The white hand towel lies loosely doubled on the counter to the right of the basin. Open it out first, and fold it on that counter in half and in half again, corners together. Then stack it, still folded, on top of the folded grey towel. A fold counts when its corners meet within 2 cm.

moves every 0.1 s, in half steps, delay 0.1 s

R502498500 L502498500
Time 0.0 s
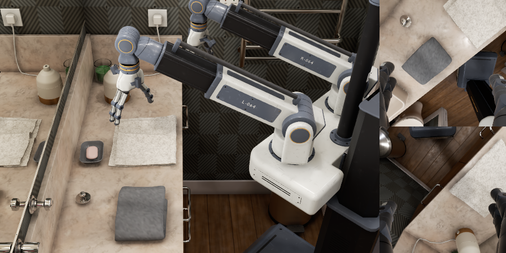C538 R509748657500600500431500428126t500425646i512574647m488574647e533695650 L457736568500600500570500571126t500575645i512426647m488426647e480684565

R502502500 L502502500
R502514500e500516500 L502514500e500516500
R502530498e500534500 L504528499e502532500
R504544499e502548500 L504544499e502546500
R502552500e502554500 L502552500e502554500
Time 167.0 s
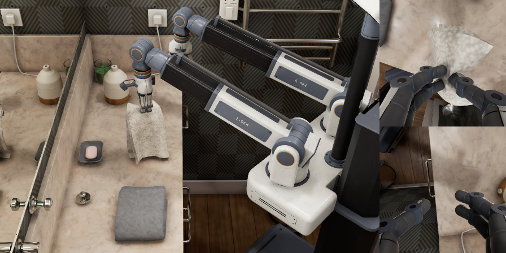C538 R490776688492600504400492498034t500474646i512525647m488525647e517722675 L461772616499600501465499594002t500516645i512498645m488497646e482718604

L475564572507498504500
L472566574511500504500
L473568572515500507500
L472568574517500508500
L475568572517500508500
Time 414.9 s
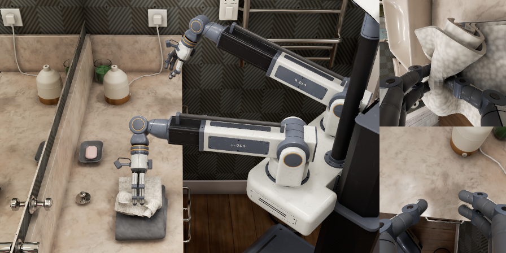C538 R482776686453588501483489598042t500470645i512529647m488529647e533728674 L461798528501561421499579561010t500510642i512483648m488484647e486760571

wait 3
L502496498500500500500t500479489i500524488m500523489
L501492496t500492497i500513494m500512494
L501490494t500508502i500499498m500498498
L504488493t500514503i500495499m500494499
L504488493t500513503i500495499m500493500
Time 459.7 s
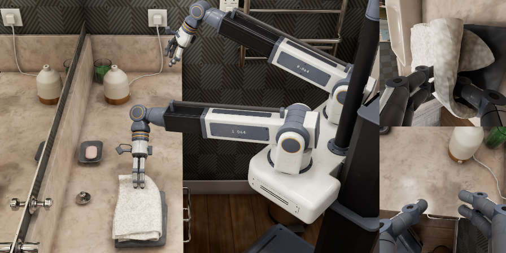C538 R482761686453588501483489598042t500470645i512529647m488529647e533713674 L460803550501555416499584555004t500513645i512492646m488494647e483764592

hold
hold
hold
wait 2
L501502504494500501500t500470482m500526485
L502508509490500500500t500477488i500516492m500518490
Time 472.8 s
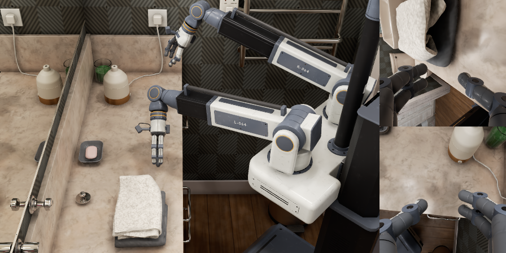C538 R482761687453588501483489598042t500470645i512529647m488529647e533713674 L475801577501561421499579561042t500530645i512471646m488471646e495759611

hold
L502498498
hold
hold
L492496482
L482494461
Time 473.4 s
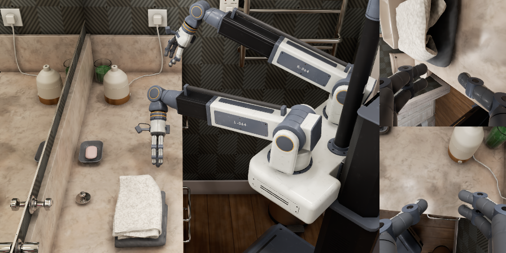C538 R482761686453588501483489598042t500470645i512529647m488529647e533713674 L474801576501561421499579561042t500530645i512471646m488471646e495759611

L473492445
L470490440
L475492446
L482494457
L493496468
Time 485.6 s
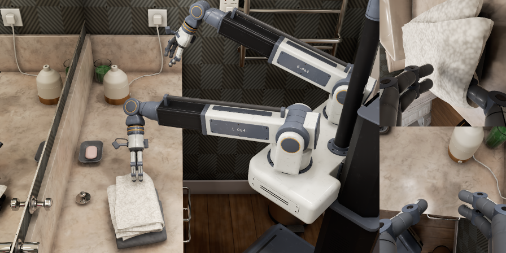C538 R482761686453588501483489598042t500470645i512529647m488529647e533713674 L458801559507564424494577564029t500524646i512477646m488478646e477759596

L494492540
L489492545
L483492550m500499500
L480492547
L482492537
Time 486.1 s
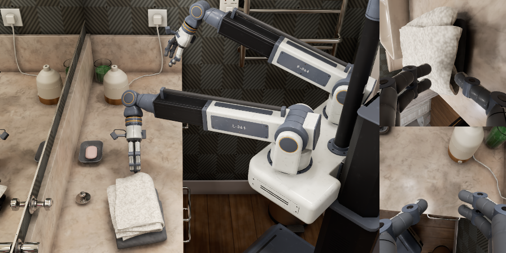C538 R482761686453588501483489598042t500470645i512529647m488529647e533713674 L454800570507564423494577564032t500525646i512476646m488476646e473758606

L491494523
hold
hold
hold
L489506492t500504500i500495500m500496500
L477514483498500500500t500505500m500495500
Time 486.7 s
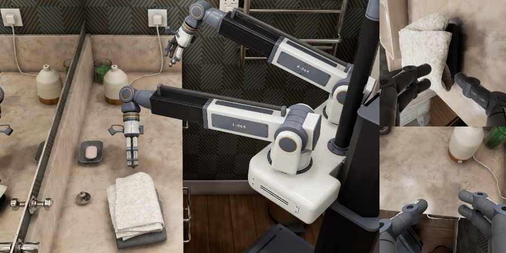C538 R482761686453588501483489598042t500470645i512529647m488529647e533713674 L453800573506564423494577564032t500525646i512476646m488476646e470758608

L468520477496500499500
L466522476
L472518480496502501500i500499500
L479512483
L490506490
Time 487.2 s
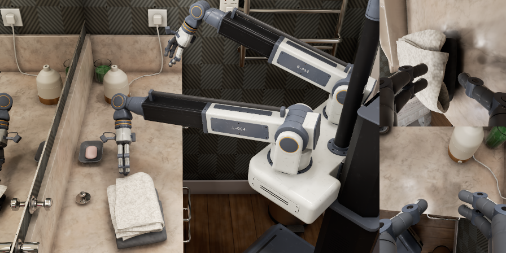C538 R482761686453588501483489598042t500470645i512529647m488529647e533713674 L445805568506562421495579561042t500530646i512472646m488471646e463764606

L497500495500500500500
hold
hold
hold
hold
L504496482
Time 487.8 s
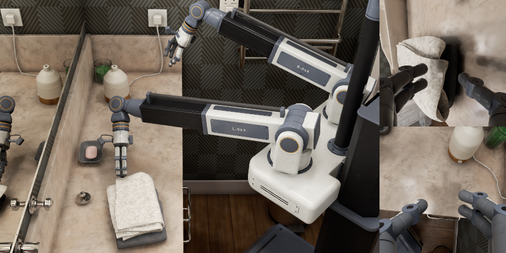C538 R482761686453588501483489598042t500470645i512529647m488529647e533713674 L443806567506561421495579561042t500530646i512471646m488471646e462764605

L503496466
L503494458
L502488462
L503480474
L503474486
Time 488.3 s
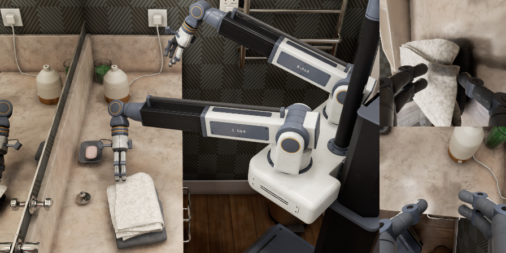C538 R482761686453588501483489598042t500470645i512529647m488529647e533713674 L443804559506562421495579561042t500530646i512471646m488471646e463763598

L502472490
L502474490
L503478486
L503482486
L502488490
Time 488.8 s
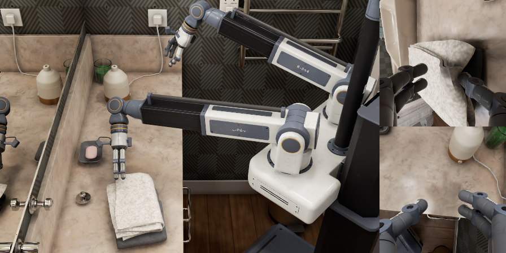C538 R482761686453588501483489598042t500470645i512529647m488529647e533713674 L443799556506562421495579561042t500530646i512471646m488471646e463758595

hold
hold
hold
L499490504
L496486507
L491486506500498500500
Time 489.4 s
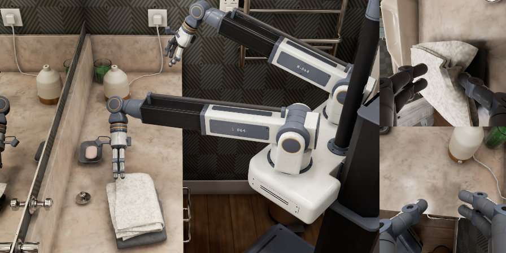C538 R482761686453588501483489598042t500470645i512529647m488529647e533713674 L443797556506562421495579561042t500530646i512471646m488471646e462757596

L485492501500496500500
L482496496
L483496494500498500500
L483496494500496500500
L485496495
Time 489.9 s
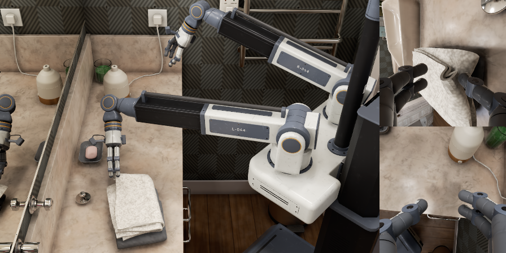C538 R482761686453588501483489598042t500470645i512529647m488529647e533713674 L439797556508561422494579561042t500530646i512471646m488471646e458756596

hold
hold
L502496500
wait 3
L504500511t500497499i500502500m500502500
L506502522t500488497i500508498m500508498
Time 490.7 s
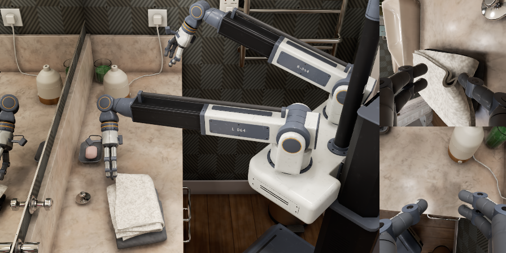C538 R482761686453588501483489598042t500470645i512529647m488529647e533713674 L437797556509561422493579561042t500530646i512471646m488471646e455756596

L508504528t500496499i500503500m500503500
L506504528t500488497i500509498m500509498
L506502532t500504501i500498501m500498501
L506498532502500500500
L505478524504500501500t500507502
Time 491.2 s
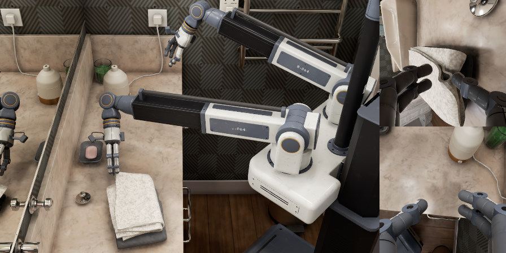C538 R482761686453588501483489598042t500470645i512529647m488529647e533713674 L438798564509562422493579561028t500522644i512477646m488477646e456757603

L508456510510500502500
L511442486518500504500
L515442460526498503500
L515458430532498505500
L516478407538498506500
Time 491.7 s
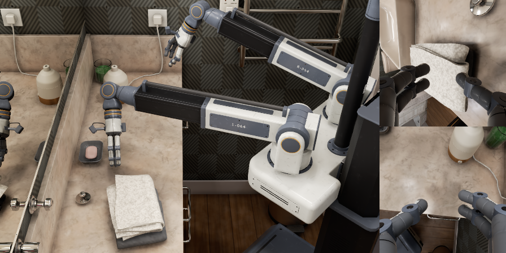C538 R482761686453588501483489598042t500470645i512529647m488529647e533713674 L440788561508573432491569572036t500527645i512474646m488474646e459741591

L518488397540498506500
L518492395540498506500
L518498395540498506500
L518506395540498506500
L518514394540500506500
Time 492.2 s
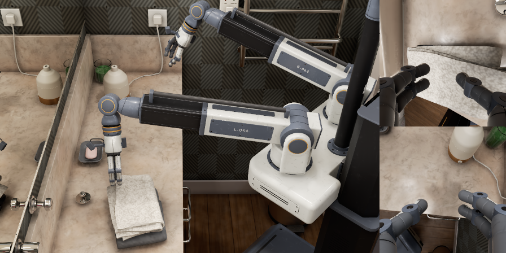C538 R482761686453588501483489598042t500470645i512529647m488529647e533713674 L443787536505592461487539591036t500527645i512474646m488474646e466732554

L518520394540500506500
L518522397538498506500
L517522408535498507500
L515516428527498506500
L511510449518500504500
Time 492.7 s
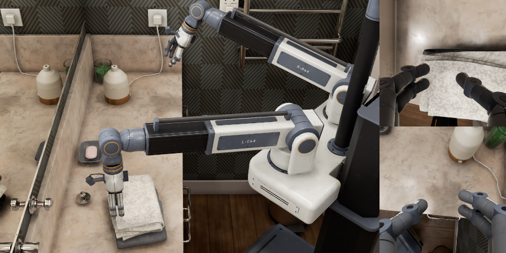C538 R482761686453588501483489598042t500470645i512529647m488529647e533713674 L447793511500600494485506599036t500527645i512474646m488474646e471734519

L505504475508500502500
L504500491
L504496499500500500500
hold
L502498500502500500500t500504500i500496500m500496500
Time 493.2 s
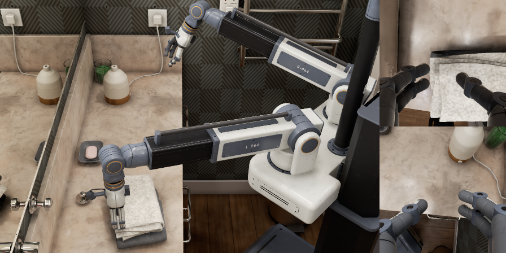C538 R482761686453588501483489598042t500470645i512529647m488529647e533713674 L447794506500600500485500599036t500527645i512474646m488474646e472734514

L506504499510502502500
L511512498520506502500
L513516497526508503500
L511518498526508503500
L509518498518506504500
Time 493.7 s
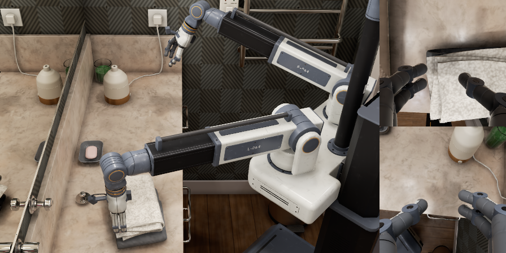C538 R482761686453588501483489598042t500470645i512529647m488529647e533713674 L449797506498599514489486598043t500531645i512471646m488470646e474738505

L506516499510502502500
L506516501506500501500
L504514501
L502508500
hold
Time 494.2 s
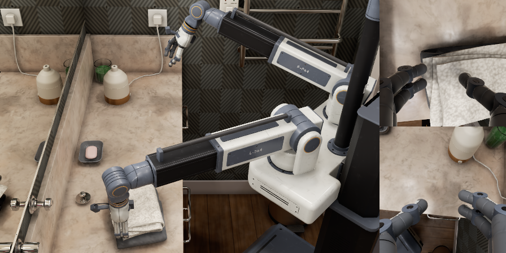C538 R482761686453588501483489598042t500470645i512529647m488529647e533713674 L450802506497598522491478597044t500531645i512470646m488470646e474742503

hold
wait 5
L504498503t500492500i500505500m500508500
L503498507502500500500t500490500m500510500
L503498507506500501500t500495500m500505500
L501498506508500502500t500496500i500505500m500505500
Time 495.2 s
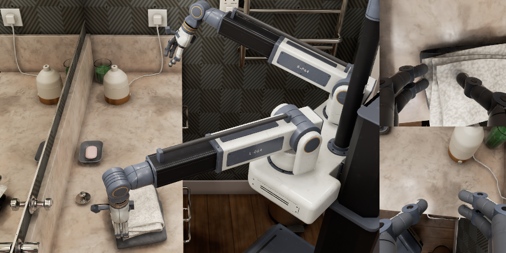C538 R482761686453588501483489598042t500470645i512529647m488529647e533713674 L450802506497598522491478597034t500525645i512473646m488475646e475742503

L501498506508500500500i500505500
L501496506508500500500t500499500i500501500m500500501
L501496504508500502500t500494498i500504499m500505499
L504498503506500501500t500499500i500502500m500501500
L504498503504500501500t500495498i500505499m500505498
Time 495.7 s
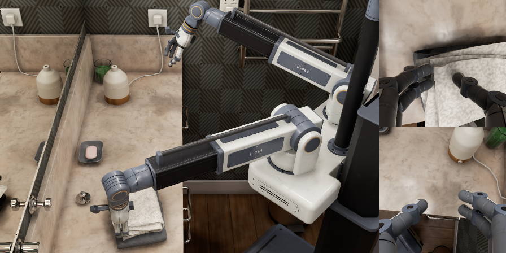C538 R482761686453588501483489598042t500470645i512529647m488529647e533713674 L450802508497596529491471595024t500520645i512479646m488480647e475743500

Lt500502501i500501500m500499500
hold
Li500499501
hold
Lt500496500i500503500m500503500
L502496502i500505500m500504500
L501496504502500500500t500495500i500505500m500504500
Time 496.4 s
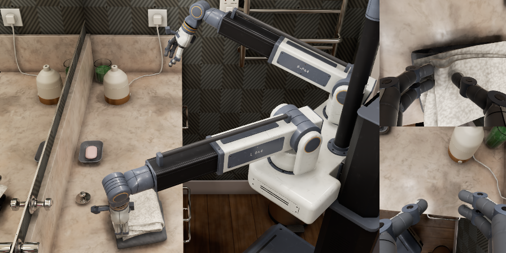C538 R482761686453588501483489598042t500470645i512529647m488529647e533713674 L450802508497595530491470595021t500519645i512481647m488481646e475744500

L501496506t500496500i500505500m500504500
L503496507504500501500t500496500i500505500m500504500
L503496507506502501500t500496500i500505500m500504500
L501496504506502501500t500495500i500505500m500504500
L502496502506500501500i500505500m500505500
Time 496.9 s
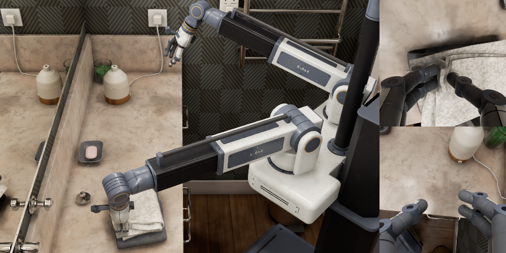C538 R482761686453588501483489598042t500470645i512529647m488529647e533713674 L450802510496594533491467594010t500514645i512488647m488486646e475744500

L502496502t500495500i500506500
L502498502502500500500t500494500i500506500m500505500
Li500507499m500505500
Lt500497499i500508499m500506500
Li500509498m500507499
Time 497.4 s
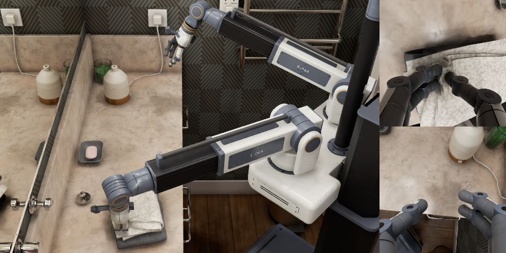C538 R482761686453588501483489598042t500470645i512529647m488529647e533713674 L449802510496593536492464593003t500511647i512491648m488490648e474744499

Li500504498m500508499
Lm500508499
Lt500484493i500513494m500511495
Lt500473485i500522489m500519489
Lt500464477i500529484m500525484
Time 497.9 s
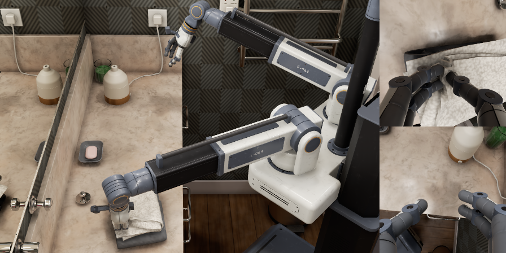C538 R482761686453588501483489598042t500470645i512529647m488529647e533713674 L449802510496593536492464593000t500512647i512494647m488495648e474744499

hold
Lt500466478
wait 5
L505492495
L506490491
L507490487500498500500
L509494486500494500500
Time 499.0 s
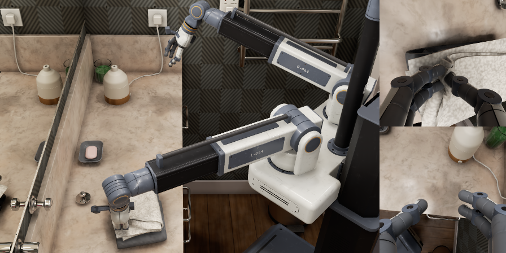C538 R482761686453588501483489598042t500470645i512529647m488529647e533713674 L450801510496593536492464593000t500510646i512496647m488496647e475744498

L509496486500494500500
L509496486500494500500
L509496486500494500500
L509496488500494500500
L506498493
